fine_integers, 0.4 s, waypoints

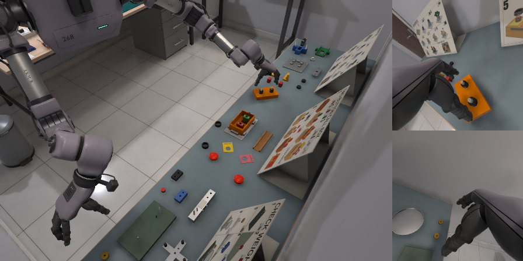R 562 -289 1039, 11 -1 -99, 5 -100 2, 96, tips 15 -12 123, 26 105 124, 5 106 125, -16 106 122, -40 102 103. L 323 733 885, 0 0 -100, -48 -88 0, 93, tips 15 6 125, 26 -103 125, 5 -100 125, -11 -40 66, -27 -38 59. Base. Camera 988 -228 1720, -55 41 -73, 62 79 -2
56218,-28912,103884,31213,718,1742,9600,1500,-1204,12306,2592,10542,12444,500,10633,12532,-1610,10617,12174,-3972,10202,10319,32278,73297,88536,30443,-7743,16,9312,1471,624,12465,2569,-10327,12518,500,-10050,12528,-1130,-3993,6559,-2710,-3787,5913,0,0,0

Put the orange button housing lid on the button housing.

56207,-28885,103875,31214,719,1742,9600,1499,-1201,12307,2592,10539,12445,500,10631,12533,-1610,10615,12175,-3972,10200,10320,32976,73559,87656,30438,-7749,8,9212,1489,567,12469,2570,-10132,12510,500,-10029,12530,-1147,-4050,6513,-2709,-3776,5973,-1,3,1
